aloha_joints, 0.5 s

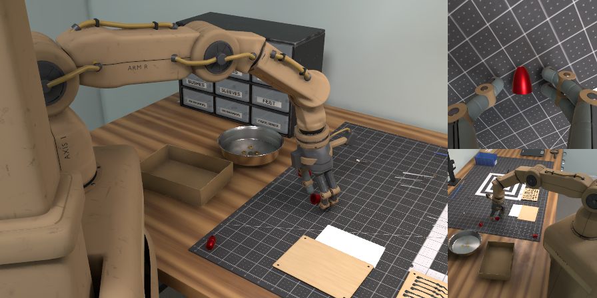R joints 68 85 40 -15 52 82, 227 -430 21, 6 -17 -98, -96 -28 -1, 38, tips 0 -26 122, 10 26 123, -10 26 123. Torso joints 460. Camera -516 -147 536, 87 -12 -47, -14 -99 -1
[1.193, 1.482, 0.702, -0.254, 0.907, 1.434, 0.36, 0.000, -0.026, 0.122, 0.010, 0.026, 0.123, -0.010, 0.026, 0.123, 0.460]

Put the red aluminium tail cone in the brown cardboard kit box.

[1.191, 1.489, 0.695, -0.255, 0.907, 1.436, 0.23, 0.000, -0.019, 0.123, 0.010, 0.019, 0.124, -0.010, 0.019, 0.123, 0.460]
